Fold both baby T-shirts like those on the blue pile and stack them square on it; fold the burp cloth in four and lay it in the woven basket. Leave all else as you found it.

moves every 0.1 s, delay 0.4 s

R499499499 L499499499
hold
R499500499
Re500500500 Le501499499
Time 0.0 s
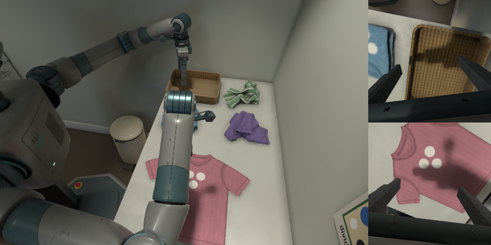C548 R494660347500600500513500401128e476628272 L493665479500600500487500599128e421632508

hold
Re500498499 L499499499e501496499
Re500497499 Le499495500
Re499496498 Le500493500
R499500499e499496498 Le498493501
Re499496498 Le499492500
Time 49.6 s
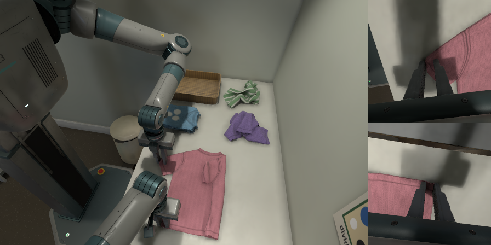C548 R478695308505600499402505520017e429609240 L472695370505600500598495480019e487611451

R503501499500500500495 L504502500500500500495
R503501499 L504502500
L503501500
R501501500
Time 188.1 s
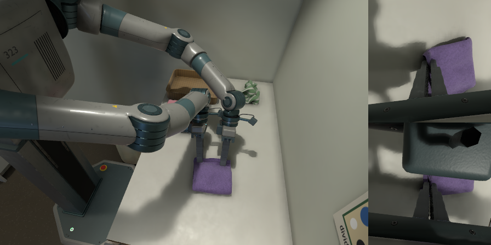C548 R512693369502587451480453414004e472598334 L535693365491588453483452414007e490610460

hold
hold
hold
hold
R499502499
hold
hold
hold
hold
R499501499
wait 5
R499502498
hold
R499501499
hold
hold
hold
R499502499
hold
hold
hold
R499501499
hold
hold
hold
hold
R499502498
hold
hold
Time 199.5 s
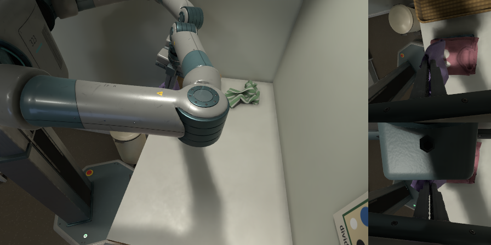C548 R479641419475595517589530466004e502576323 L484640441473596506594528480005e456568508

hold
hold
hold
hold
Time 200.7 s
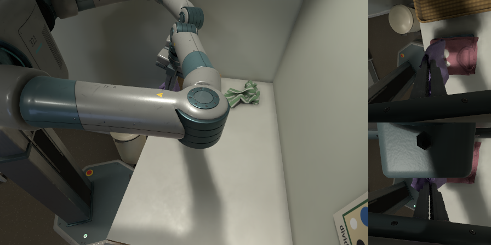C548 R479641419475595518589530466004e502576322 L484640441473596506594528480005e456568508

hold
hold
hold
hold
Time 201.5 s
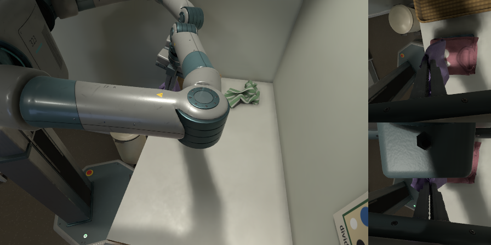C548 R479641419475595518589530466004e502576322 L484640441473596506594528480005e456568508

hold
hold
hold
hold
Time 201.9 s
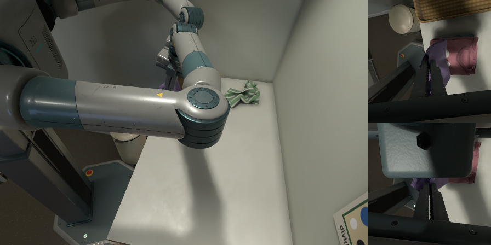C548 R479641419475595518589530466004e502576322 L484640441473596506594528480005e456568508

hold
hold
hold
hold
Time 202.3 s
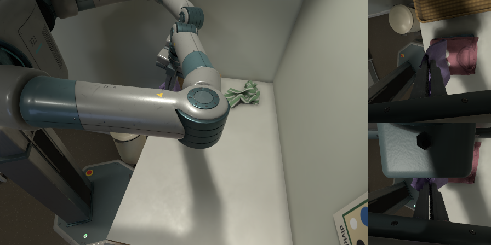C548 R479641419475595518589530466004e502576322 L484640441473596506594528480005e456568508

hold
hold
hold
hold
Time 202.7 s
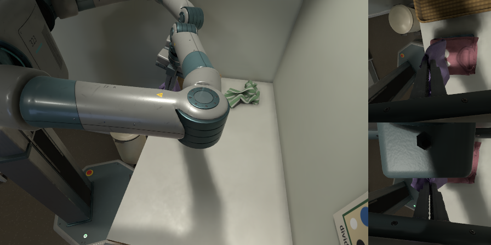C548 R479641419475595518589530466004e502576322 L484640441473596506594528480005e456568508

hold
hold
hold
hold
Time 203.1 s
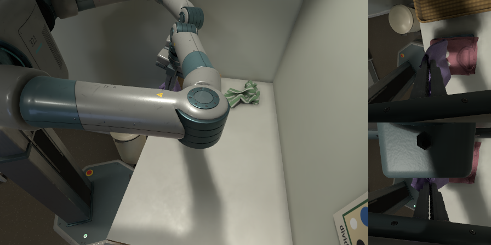C548 R479641419475595518589530466004e502576322 L484640441473596506594528480005e456568508

hold
hold
hold
hold
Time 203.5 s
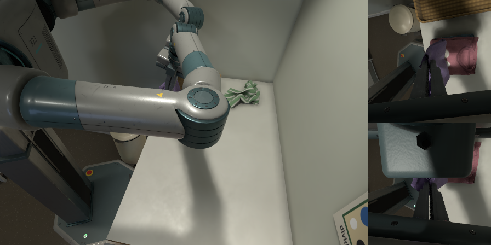C548 R479641419475595518589530466004e502576322 L484640441473596506594528480005e456568508

hold
hold
hold
hold
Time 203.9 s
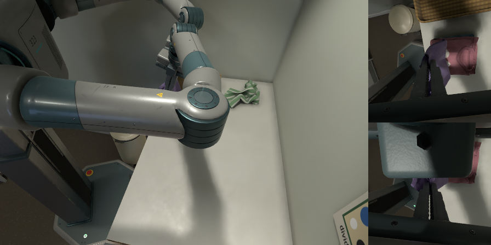C548 R479641419475595518589530466004e502576322 L484640441473596506594528480005e456568508

hold
hold
hold
hold
hold
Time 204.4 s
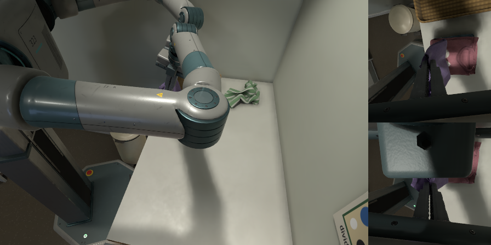C548 R479641419475595518589530466004e502576322 L484640441473596506594528480005e456568508

hold
hold
hold
hold
hold
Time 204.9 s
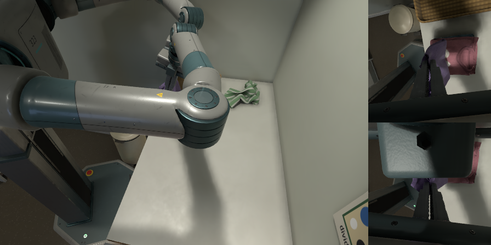C548 R479641419475595518589530466004e502576322 L484640441473596506594528480005e456568508

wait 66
R496499500 L496499500
R493499500 L493500502
R488499501 L488501503
R484500503 L485503505
R482502504 L482504505500499500500
R481503504 L482506505
R482504504 L482508504
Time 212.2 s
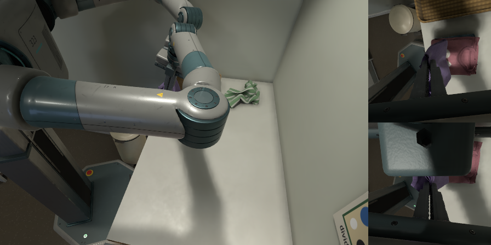C548 R478641419475595518589530466004e502577322 L483641441473596506594528480005e456568509

R482505503 L482509504
R482507503 L481511504
R482510503 L482513503
R483513503 L484514502
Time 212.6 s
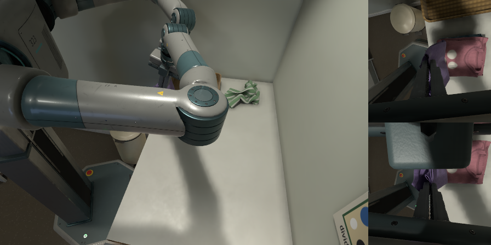C548 R472642420475595518589530466004e502577324 L477643443473596506594528481005e453569512

R487515502 L488513502
R498512499 L497510500
R508508496 L507507497
R518505495 L516504495
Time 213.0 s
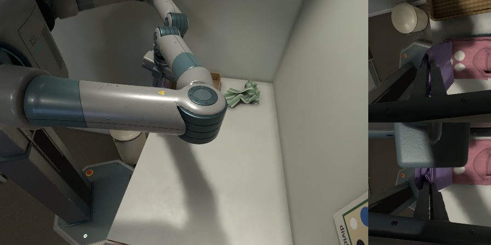C548 R465645421475595517589530466004e502579327 L471647445473596506594528481005e450572515

R522504495 L520503494
R523503495 L521502495
R522503495 L519502496
R519502496 L516501497500500500500e509499488
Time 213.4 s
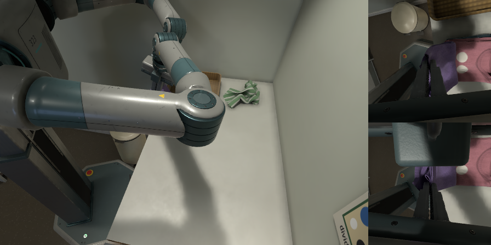C548 R465649421475595517589530466004e502583327 L471651445472596506594528481005e450575516

R515501496 L514501497
R511500497500500500500 L511501497
R507500498 L508501498500499500500
R504500499
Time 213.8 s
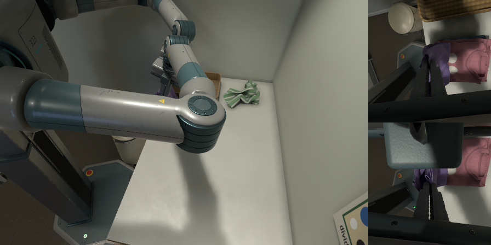C548 R474651420475595518589530466004e502583324 L478652443472596506594528481005e453576512

Re500499500
L499499500
hold
hold
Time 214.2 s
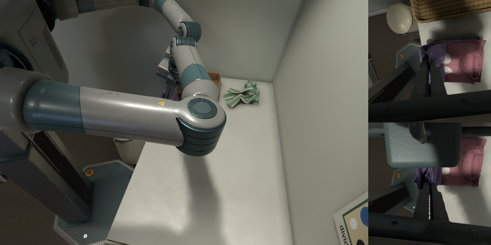C548 R478651419474595518589530466004e502584323 L482653442472596506594529481005e455575509

hold
hold
hold
R499499501
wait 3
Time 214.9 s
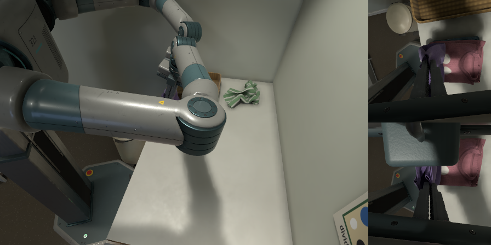C548 R479651419475595518589530466004e502583322 L483653442472596506594529481005e455575509

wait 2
R498497499 L499497499
R498495499 L499494499
R498491500 L498491500
R497489500 L497489500
R496486500 L496486501
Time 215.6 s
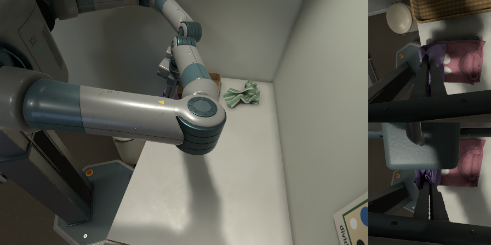C548 R479651419475595517589530466004e502583323 L483653442472596506594529481005e455575509

R496484500500499499500 L496484501500500499500
R495482500 L495483501
R493482501 L494482500
R491483502 L493482500
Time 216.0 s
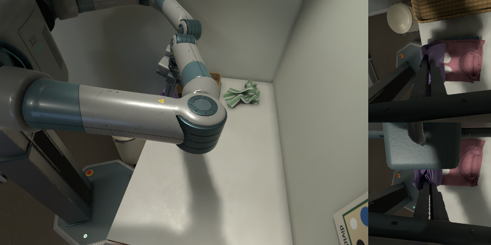C548 R478649419475595518589530466004e502582323 L482650442472596506594529481005e455574509

R489483502500500500500 L492482500
R488483503 L490483501
R487485503 L488485502
R485490503e501492506 L485490502
